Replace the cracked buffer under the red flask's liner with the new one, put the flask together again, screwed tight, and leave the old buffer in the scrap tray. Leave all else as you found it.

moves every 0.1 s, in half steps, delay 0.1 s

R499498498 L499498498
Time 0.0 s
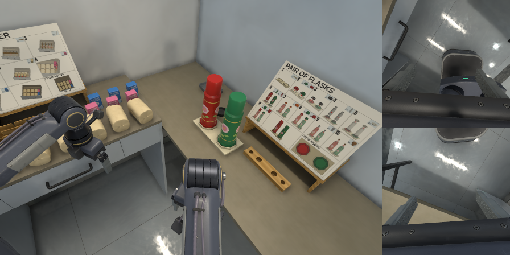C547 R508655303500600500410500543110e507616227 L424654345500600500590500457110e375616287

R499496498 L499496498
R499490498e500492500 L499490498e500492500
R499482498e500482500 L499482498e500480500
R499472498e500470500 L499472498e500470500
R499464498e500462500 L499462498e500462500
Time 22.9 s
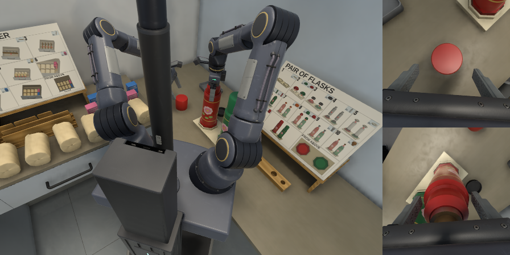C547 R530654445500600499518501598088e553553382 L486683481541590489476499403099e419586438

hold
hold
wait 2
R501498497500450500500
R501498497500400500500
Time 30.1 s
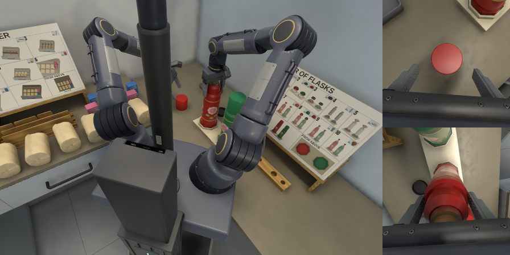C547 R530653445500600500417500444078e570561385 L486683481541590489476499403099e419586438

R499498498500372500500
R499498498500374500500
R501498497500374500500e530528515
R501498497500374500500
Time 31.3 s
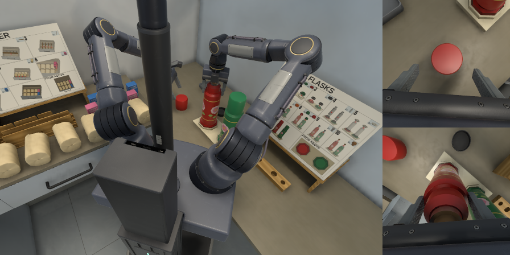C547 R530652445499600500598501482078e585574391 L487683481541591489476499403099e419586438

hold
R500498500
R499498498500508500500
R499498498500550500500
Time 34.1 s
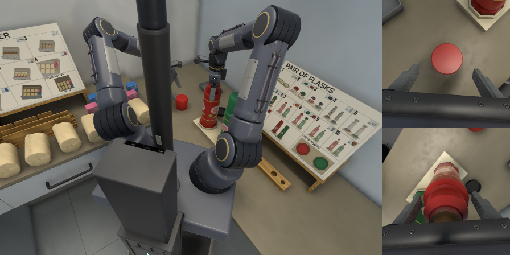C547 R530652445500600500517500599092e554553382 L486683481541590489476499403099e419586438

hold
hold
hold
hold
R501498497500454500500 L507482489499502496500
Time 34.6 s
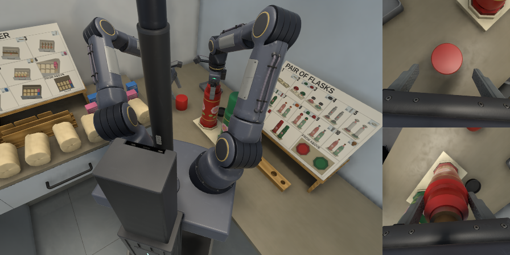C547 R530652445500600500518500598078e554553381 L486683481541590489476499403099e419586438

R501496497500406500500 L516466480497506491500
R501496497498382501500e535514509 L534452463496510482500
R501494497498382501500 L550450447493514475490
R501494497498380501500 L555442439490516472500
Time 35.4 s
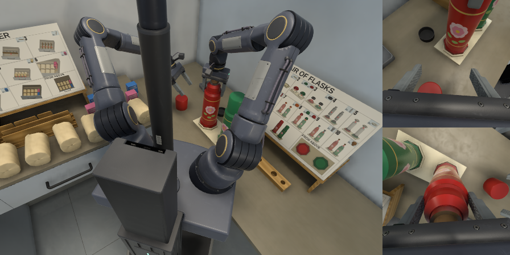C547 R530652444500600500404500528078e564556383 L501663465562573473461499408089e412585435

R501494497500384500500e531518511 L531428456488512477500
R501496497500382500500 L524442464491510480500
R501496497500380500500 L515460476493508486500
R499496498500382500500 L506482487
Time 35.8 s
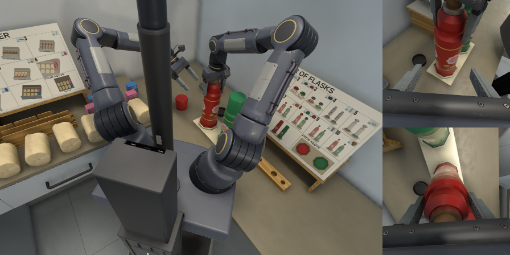C547 R530651444500600500414500449078e569560385 L507650457570561463454500411089e408586434

R499496498500380500500 L504492494
R499496498500384500500
R499496498500380500500
R499496498500380500500e529526511
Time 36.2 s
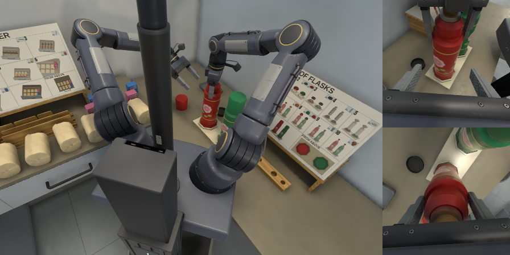C547 R530651445500600500480500402078e574563386 L508648456571559462453499412089e408586434

R501496497500382500500
R501496497500382500500
R501496497500380500500
R499496496500382500500
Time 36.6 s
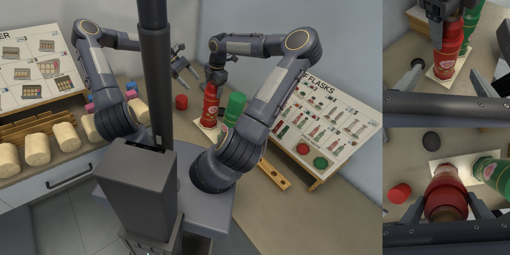C547 R530651445500600500559500420078e579568388 L508648457571559462453499412089e408586434

R499496496498380501500e526532514
R501496496498380501500
R501496497500386500500
R501496497500408500500
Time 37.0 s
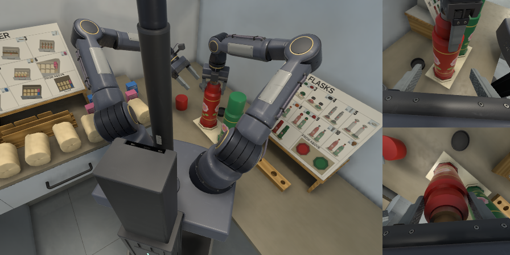C547 R530651445500600500600500491078e584574391 L508648457571559462453499412089e408586434

R499498498500438500500
R499500498500466500500
R499498498500488500500
hold
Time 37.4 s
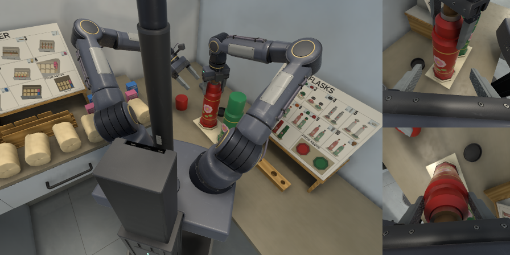C547 R530651445500600500596500529078e586577392 L508648457571559462453499412089e408586434

hold
R501474497
R501450497e499490492
R499436498
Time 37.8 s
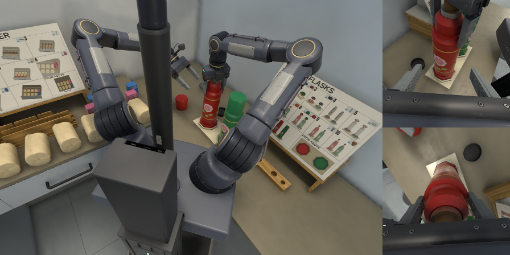C547 R530648445500600500596500529078e586576392 L508648457571559462453499412089e408586434

R499436496
R499426498
R499414498
R501404497
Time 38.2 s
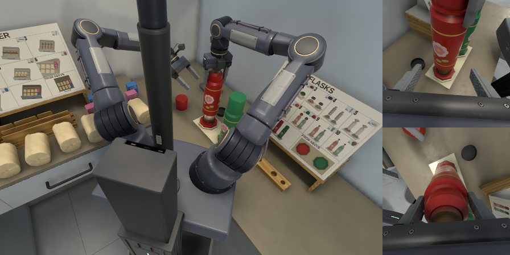C547 R530634445500600500596500529078e585572389 L508648456571559462453499412089e408586434

R499400498
R499400498
R499402498
R501410497
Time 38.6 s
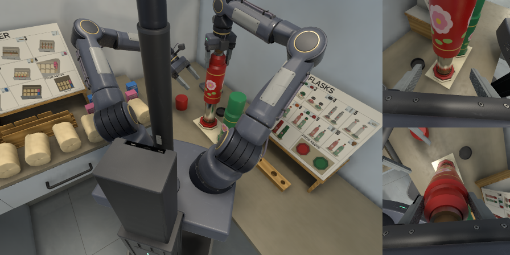C547 R530614445500600500596500529078e581567386 L508648456571559462453499412089e408586434

R501420497
R498430494
R495436487500498500500e482494504
R485458461500492500500
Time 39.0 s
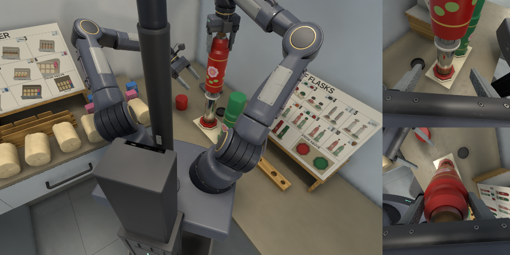C547 R530598444500600500596500529078e576563385 L508648457571559462453499412089e408586434

R475482434500486500500
R467502410500482500500
R463514398500480500500
R464522400500480500500
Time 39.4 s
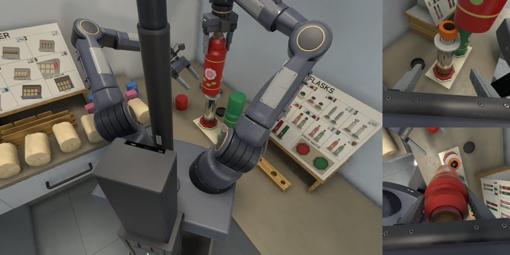C547 R525595431500600500592500539078e577560379 L508648456571559462453499412089e408586434

R464524407500480500500
R473518427498484501500
R480514448498490501500e506496479
R491506474
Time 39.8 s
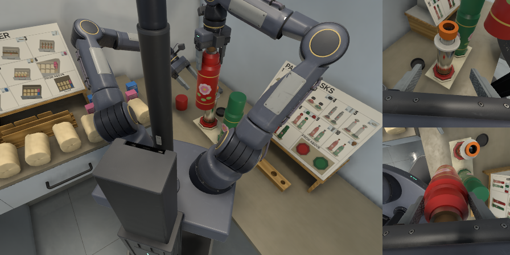C547 R518600414501600500587500550078e579556367 L508648456571559462453499412089e408586434

R497502491500498500500
hold
hold
L513510489
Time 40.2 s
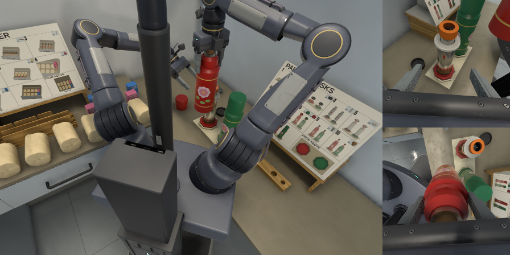C547 R518601412500600500586500551078e579556366 L508648457571559462453499412089e408587434

L530524481
L549540471
L559548467502500499500
L558548465
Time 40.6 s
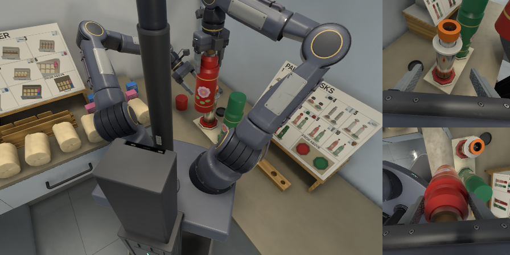C547 R518601412500600500586500551078e579556366 L515654453571559461452499412089e411589436

L553544469
L545536472
L542534475
L537530479
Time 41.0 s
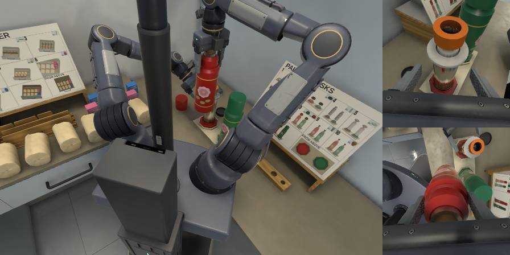C547 R518601412500600500586500551078e579556366 L525663447571559462452500412089e418594442

L533526480500500500460
L526520483500500500460
L521518487500500500460
R499498496
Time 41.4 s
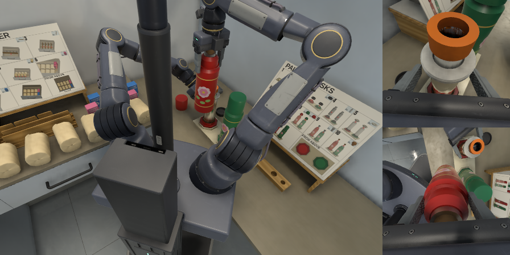C547 R518601412500600500586500551078e579556366 L532669444571559461452500412087e424597445

L503502497500500500464
L499498498
hold
hold
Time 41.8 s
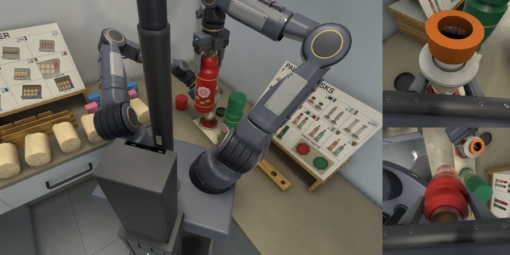C547 R518601412500600500586500551078e579556366 L533670443571559461452500412055e425598445

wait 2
L499474498
L499450498
L499424498
L501416497
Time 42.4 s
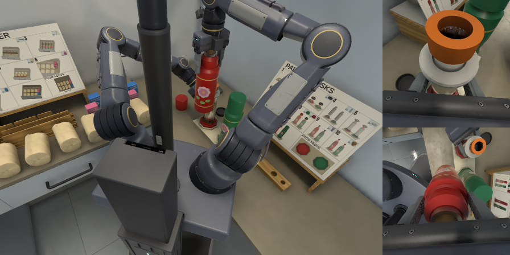C547 R518601412500600500586500551078e579556366 L533665443571559462452500412055e425595444

L515420501500498500500
L534440507500494500500
L563472517500490500500
L589498525502486499500
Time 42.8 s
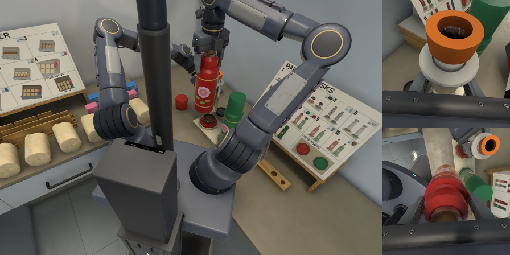C547 R518601412500600500586500551078e579556366 L536650444571560463454500411055e426586440

L605516528500482500500
L605522530500480500500
L605522530502476499500
L603520530502474499500
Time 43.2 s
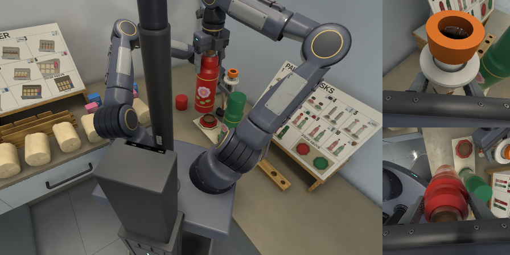C547 R518601412500600500586500551078e579556366 L555652450575560470464499407055e442589443

L587532525502476499500
L563546519502482499500
L535550511501488497500
L515542506
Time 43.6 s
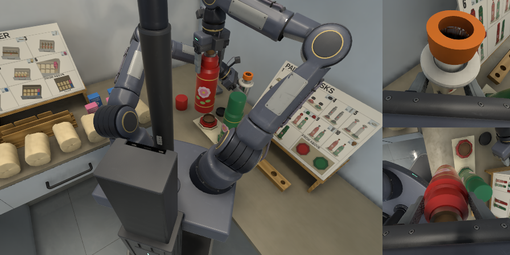C547 R518601412500600500586500551078e579556366 L574659455578560483478500402055e458594444

L501524502500498500500
hold
L497498499
hold
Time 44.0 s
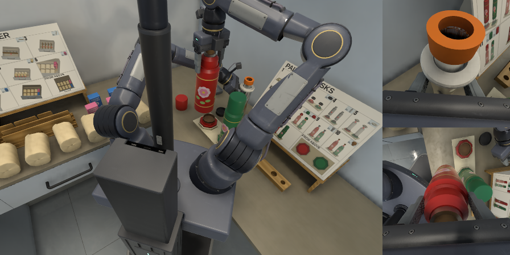C547 R518601412500600500586500551078e579556366 L576665456579560485481500402055e461598445

hold
hold
L497498499
L495498498
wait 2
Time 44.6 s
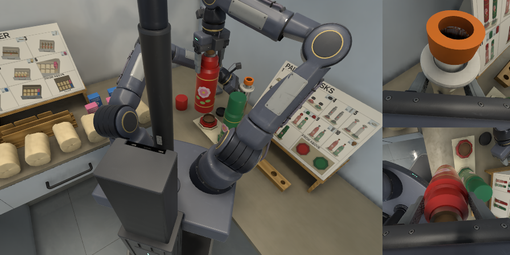C547 R518601412500600500586500551078e579556366 L575665456579560485481500402055e460598445

L499498498
hold
L499508498
L499526498
L497542499
L497546499
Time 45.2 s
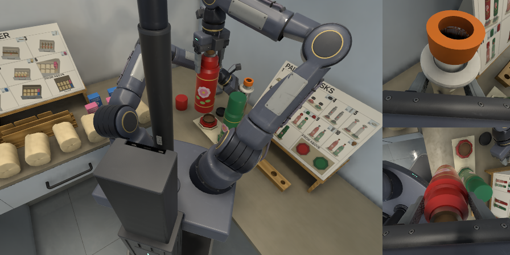C547 R518601412500600500586500551078e579556366 L575667456579560485481500402055e461599446

L497542499
L499536498
L499530498500500500535
L499522498
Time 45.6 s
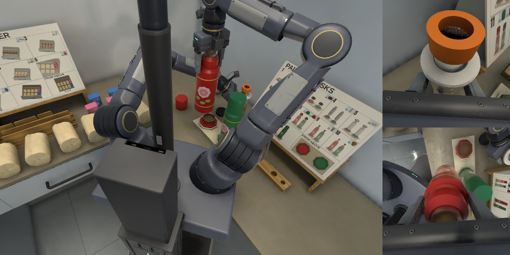C547 R518601412500600500586500551078e579556366 L575677456579560485481500402055e461606447

L497514499
hold
hold
hold
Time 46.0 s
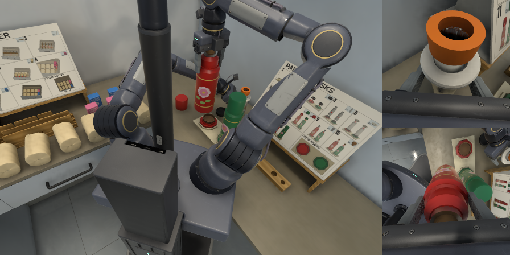C547 R518601412500600500586500551078e579556366 L575680456579560485481500402082e462609448

hold
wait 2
L479484501
L458466506
L437450513
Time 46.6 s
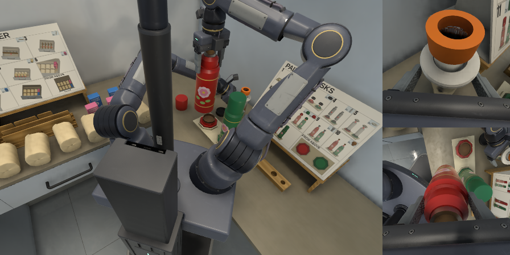C547 R518601412500600500586500551078e579556366 L574679456579560484481500402090e461608448

L426446513
L415458506501502504500
L413478494503506508500
L407512475503512516500
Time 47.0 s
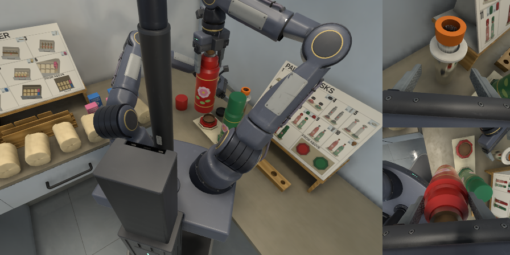C547 R518601412500600500586500551078e579556366 L560670458578560485481500402090e447599447

L403540463505516521500
L393542460507516525500
L390528468508516523500
L399526471507514521500
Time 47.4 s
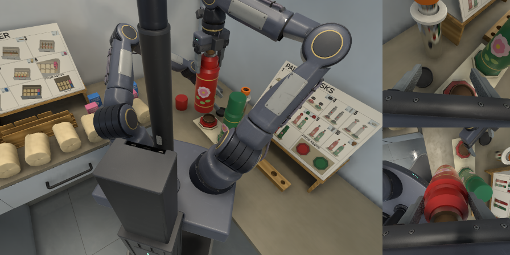C547 R518601412500600500586500551078e579556366 L540675452568570480472500404090e437592444

L421530474506512517500
L461534479
L492534484502504506500
L507524489
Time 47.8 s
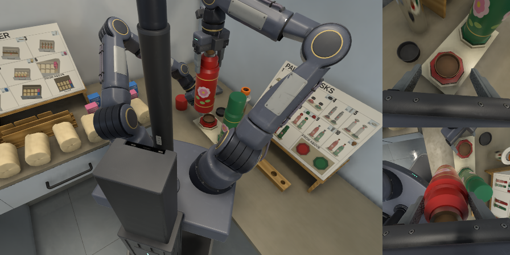C547 R518601412500600500586500551078e579556366 L524681447558578478464501407090e431587441

hold
hold
hold
L509510497
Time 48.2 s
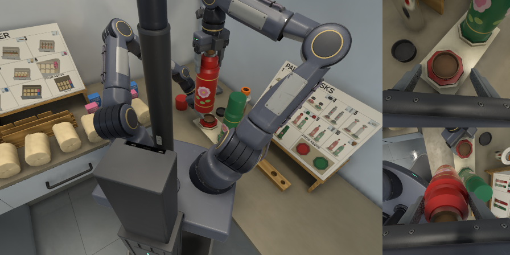C547 R518601412500600500586500551078e579556366 L525684446557579478464500407090e433588442

L519524494
L526534489
L525534487500500500462
L520526489
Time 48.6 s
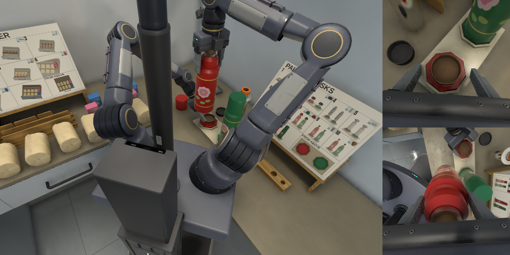C547 R518601412500600500586500551078e579556366 L529689445557579478464500407090e437591444

L513516494
L507508496
hold
hold
